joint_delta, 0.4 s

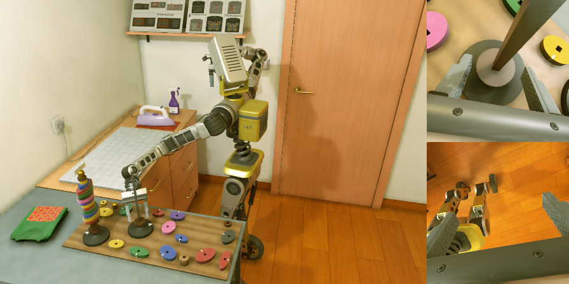R joints 1 118 36 120 -47 103 -136, 272 -297 1256, 0 0 -100, 0 -100 0, 110. L joints 59 -4 88 90 87 63 58, 251 607 912, -46 49 -74, 72 69 1, 66. Torso joints 481. Base. Camera -535 1504 1894, 37 -80 -47, -91 -41 -2

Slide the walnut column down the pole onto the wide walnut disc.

L564491463444491526448482 B500500500
